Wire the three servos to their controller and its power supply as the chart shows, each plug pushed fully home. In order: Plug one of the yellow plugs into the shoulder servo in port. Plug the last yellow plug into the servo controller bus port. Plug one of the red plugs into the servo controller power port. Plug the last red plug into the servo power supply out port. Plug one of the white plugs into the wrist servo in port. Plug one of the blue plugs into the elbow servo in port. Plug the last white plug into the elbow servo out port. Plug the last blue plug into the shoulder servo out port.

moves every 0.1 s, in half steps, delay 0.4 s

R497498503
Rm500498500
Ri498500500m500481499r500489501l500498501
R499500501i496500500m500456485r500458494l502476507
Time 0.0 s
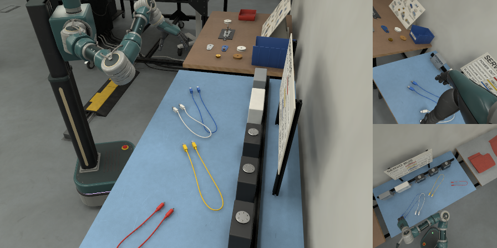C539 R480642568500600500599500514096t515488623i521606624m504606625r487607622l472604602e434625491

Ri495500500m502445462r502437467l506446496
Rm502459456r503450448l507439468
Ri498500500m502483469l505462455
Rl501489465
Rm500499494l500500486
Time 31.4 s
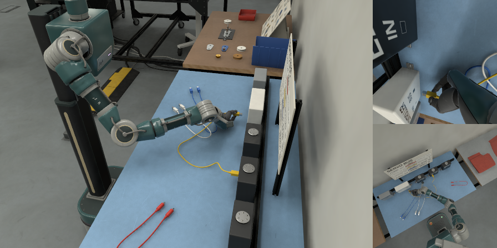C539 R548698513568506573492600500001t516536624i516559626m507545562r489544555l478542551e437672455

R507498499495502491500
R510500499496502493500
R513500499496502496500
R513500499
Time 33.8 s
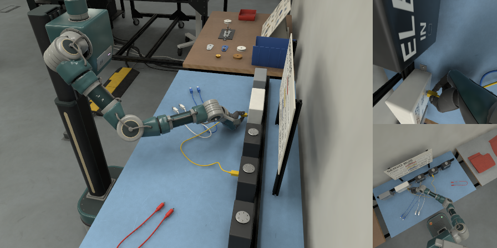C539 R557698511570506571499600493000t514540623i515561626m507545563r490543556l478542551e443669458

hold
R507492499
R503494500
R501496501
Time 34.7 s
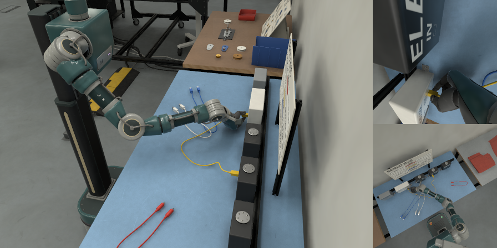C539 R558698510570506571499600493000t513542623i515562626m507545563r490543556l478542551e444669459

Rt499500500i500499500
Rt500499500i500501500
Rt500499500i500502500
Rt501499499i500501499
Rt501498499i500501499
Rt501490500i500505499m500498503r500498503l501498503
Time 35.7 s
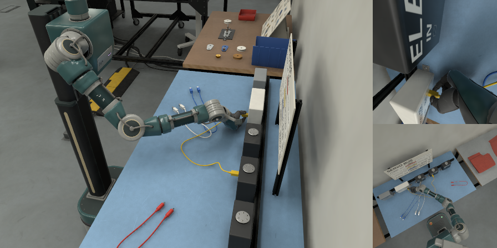C539 R558697510570505571500600493003t514538622i515566626m507545563r490543556l478542551e443669458

Rm500500502r500500502l500500502
Rm500500502r500500502
Rm500500502
R493498493m500500502r500500502l501500501e499494487
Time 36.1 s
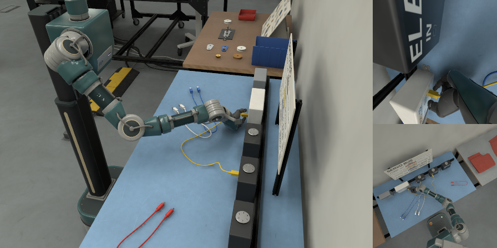C539 R558697510570505571500600493014t515527624i515569626m506543571r490541562l478540557e443669458

R488496476m500501502r500499501
R482490464r500499501
R474486467l500499501
R472468477
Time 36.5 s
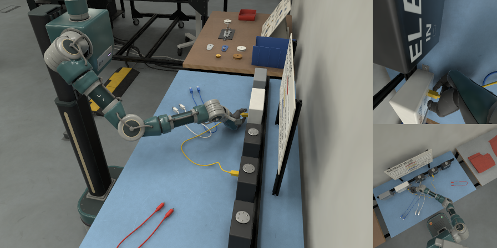C539 R558697510570505571500600493013t515527624i515568626m506543572r490541565l478540558e443669458

R473440495
R474418508
R473408509
R474414508
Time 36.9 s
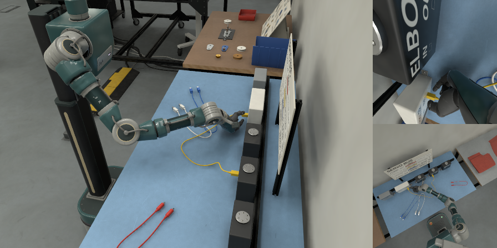C539 R553694502571505571500600493014t515527624i515567625m506544574r490540566l479539560e439669451

R480430508e505482479
R486454508
R493480504
R497494503
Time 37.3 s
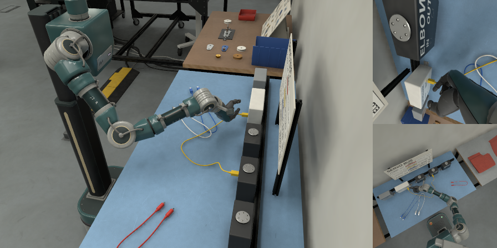C539 R548676503571505571500600493013t515527624i515567625m506544574r490540566l478539560e438667446

hold
hold
hold
hold
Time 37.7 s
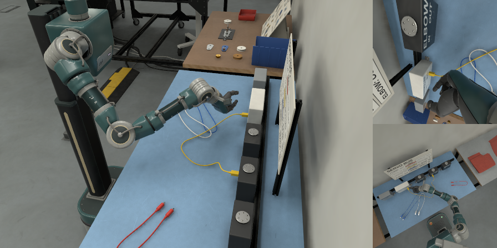C539 R546670504571505571500600493013t515527624i515567625m506544574r490540566l478539560e438665444

Rt500496501i499505501
Rt500484502i499518502
Rt500471501i500530500
Rt501467498i501531497
Rt500476496i501520496
Rt500488497
hold
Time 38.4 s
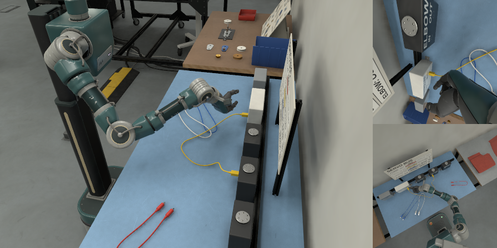C539 R546670504570505571500600493038t515512627i514586628m506544574r490540566l478539560e438665444

hold
hold
R485492484489494494500t500504501i500496501
R468486461475488488500t500509501i500490501
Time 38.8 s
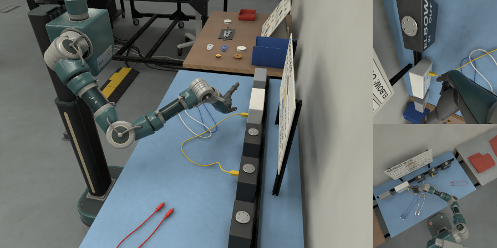C539 R546670504570505571500600493071t515488623i515603625m506544574r490540566l478539560e438665444

R449490432465482484500t500512501i500489500
R437498414459480481500t500512499
R429506402457478481500t500511494i500492490
R426510402457478483500t500512487i500488483e417462419
R427512403458478485500t501511484i501489484
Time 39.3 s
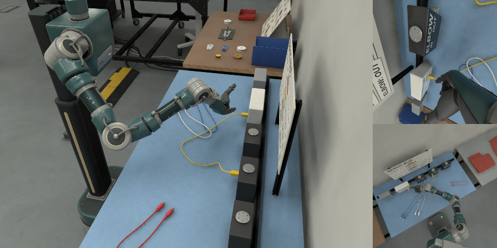C539 R540669496565511575509597478057t515497624i515592626m506544574r490540566l478539560e433663436

R427512403459478486500t501510488i501491491
R427514403461476488500t501512494i501490498
R427516403459478489500t501510498i501495500
R427518403461478491500t501504499i501495500
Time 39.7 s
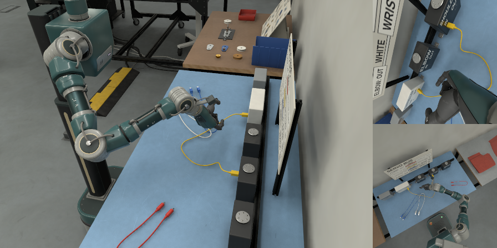C539 R524671474556528578526584452033t516513613i516578610m506544574r490540566l478539560e415655419

R429518405461478491500i500497500
R430520404461478491500t500499500e419414467
R430522406461478493500t500502500
R430522406460478496500t499500500i500499499
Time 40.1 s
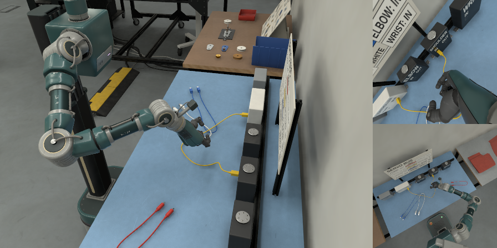C539 R508676453546546576542564436018t517524607i517570608m506544574r490540566l478539560e396643408

R430524406460478496500t500502499i501496498m500500499r500500499l500501499
R432528405460478496500t500502500i500499500m499500500r500501500l501500500
R433532406459478498500t500502500i500498500
R433534409459478498500i499502501m500500501r500500501
